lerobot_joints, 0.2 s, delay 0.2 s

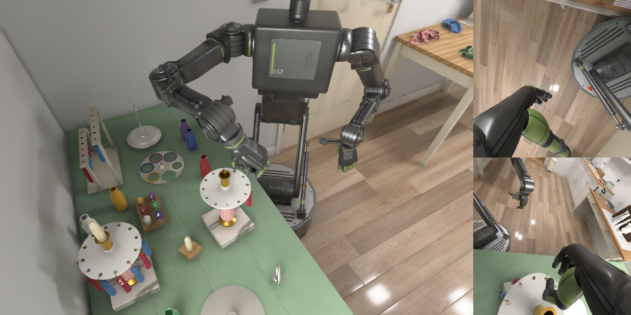R joints 86 33 -76 80 107 -84 -48, 504 -109 1018, -2 -16 -99, -11 98 -16, 11, tips 17 28 107, 18 66 108, 6 43 74, -10 40 66, -22 39 60. L joints -32 31 -13 126 16 -103 33, 85 268 698, -78 7 -62, -62 -19 76, 96, tips 15 12 123, 21 -106 124, 4 -106 125, -13 -107 122, -28 -104 102. Torso joints 427. Base. Camera 1026 -65 1630, -68 -10 -73, -13 99 -1
{"right_j1.pos": 86.3, "right_j2.pos": 32.6, "right_j3.pos": -75.9, "right_j4.pos": 79.6, "right_j5.pos": 106.9, "right_j6.pos": -84.1, "right_j7.pos": -48.3, "right_grip.pos": 12, "right_thumb_x.pos": 17.3, "right_thumb_y.pos": 28.1, "right_thumb_z.pos": 106.5, "right_index_x.pos": 17.7, "right_index_y.pos": 65.8, "right_index_z.pos": 108.1, "right_middle_x.pos": 6.4, "right_middle_y.pos": 43.4, "right_middle_z.pos": 74.3, "right_ring_x.pos": -10.0, "right_ring_y.pos": 40.0, "right_ring_z.pos": 65.9, "right_little_x.pos": -21.6, "right_little_y.pos": 38.7, "right_little_z.pos": 59.5, "left_j1.pos": -32.4, "left_j2.pos": 31.3, "left_j3.pos": -13.5, "left_j4.pos": 126.2, "left_j5.pos": 15.6, "left_j6.pos": -103.0, "left_j7.pos": 33.3, "left_grip.pos": 100, "left_thumb_x.pos": 15.1, "left_thumb_y.pos": 12.0, "left_thumb_z.pos": 123.1, "left_index_x.pos": 21.1, "left_index_y.pos": -105.7, "left_index_z.pos": 124.2, "left_middle_x.pos": 4.0, "left_middle_y.pos": -106.2, "left_middle_z.pos": 125.3, "left_ring_x.pos": -12.5, "left_ring_y.pos": -106.9, "left_ring_z.pos": 121.5, "left_little_x.pos": -28.1, "left_little_y.pos": -104.4, "left_little_z.pos": 102.2, "t1.pos": 426.5, "forward.pos": 0.0, "left.pos": 0.0, "turn_left.pos": 0.0}

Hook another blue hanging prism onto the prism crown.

{"right_j1.pos": 92.6, "right_j2.pos": 48.4, "right_j3.pos": -77.7, "right_j4.pos": 96.2, "right_j5.pos": 104.7, "right_j6.pos": -79.3, "right_j7.pos": -21.3, "right_grip.pos": 12, "right_thumb_x.pos": 17.3, "right_thumb_y.pos": 28.0, "right_thumb_z.pos": 106.6, "right_index_x.pos": 17.3, "right_index_y.pos": 66.5, "right_index_z.pos": 107.5, "right_middle_x.pos": 6.6, "right_middle_y.pos": 43.3, "right_middle_z.pos": 74.0, "right_ring_x.pos": -10.0, "right_ring_y.pos": 40.1, "right_ring_z.pos": 66.1, "right_little_x.pos": -21.3, "right_little_y.pos": 38.6, "right_little_z.pos": 59.5, "left_j1.pos": -32.5, "left_j2.pos": 31.5, "left_j3.pos": -13.2, "left_j4.pos": 127.2, "left_j5.pos": 15.9, "left_j6.pos": -103.8, "left_j7.pos": 33.4, "left_grip.pos": 100, "left_thumb_x.pos": 15.1, "left_thumb_y.pos": 12.0, "left_thumb_z.pos": 123.1, "left_index_x.pos": 21.1, "left_index_y.pos": -105.6, "left_index_z.pos": 124.2, "left_middle_x.pos": 4.0, "left_middle_y.pos": -106.2, "left_middle_z.pos": 125.3, "left_ring_x.pos": -12.5, "left_ring_y.pos": -106.9, "left_ring_z.pos": 121.5, "left_little_x.pos": -28.1, "left_little_y.pos": -104.4, "left_little_z.pos": 102.2, "t1.pos": 421.6, "forward.pos": 0.0, "left.pos": 0.0, "turn_left.pos": 0.0}
